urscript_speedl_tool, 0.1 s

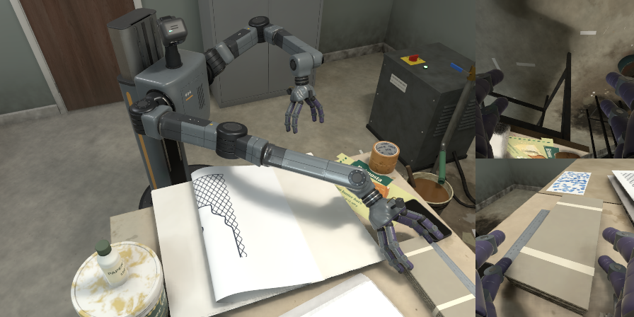R 481 915 601, 57 41 -71, -78 0 -62, 134, tips 22 -78 177, 22 76 177, -22 75 177, -22 -76 177. L 252 946 1288, 10 94 -33, 81 12 58, 140, tips 22 80 176, 22 -80 176, -22 -80 176, -22 80 176. Camera 967, -3 66 75, 100 5 0

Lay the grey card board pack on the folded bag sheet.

speedl(in_tool([0.000, 0.000, 0.000, 0.00, 0.00, 0.00]), a=5) # right
rq_move(22) # right
set_thumb([0.000, 0.000, 0.000]) # right
set_index([0.000, 0.000, 0.000]) # right
set_middle([0.000, 0.000, 0.000]) # right
set_ring([0.000, 0.000, 0.000]) # right
speedl(in_tool([0.000, 0.000, 0.000, 0.00, 0.00, 0.00]), a=5) # left
rq_move(18) # left
set_thumb([0.000, 0.000, 0.000]) # left
set_index([0.000, 0.000, 0.000]) # left
set_middle([0.000, 0.000, 0.000]) # left
set_ring([0.000, 0.000, 0.000]) # left
